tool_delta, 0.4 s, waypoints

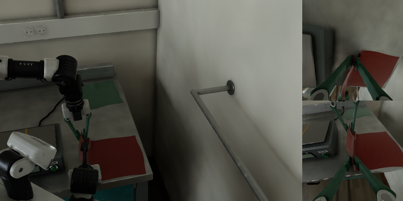R -222 939 853, -17 63 76, 97 -5 25, 2. L -262 939 1023, 6 100 -2, 96 -5 27, 2. Camera 1878, 1 59 80, 100 -2 0

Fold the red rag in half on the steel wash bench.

R526554478498500494498 L496553467494503500499
